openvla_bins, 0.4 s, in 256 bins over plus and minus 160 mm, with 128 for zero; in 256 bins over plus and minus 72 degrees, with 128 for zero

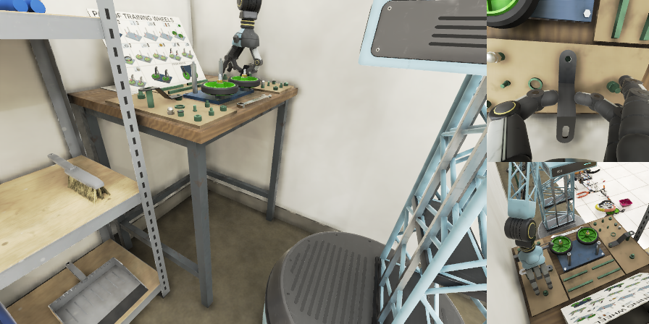R 3 -414 1073, -8 86 51, -85 -32 42, 25, tips 0 -28 158, 30 100 174, 0 21 160, -30 102 174. Base. Camera 1012, 3 -87 -49

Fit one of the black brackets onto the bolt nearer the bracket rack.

127 125 126 128 128 128 18 128 128 128 128 125 129 128 128 128 128 128 128 128 128 128
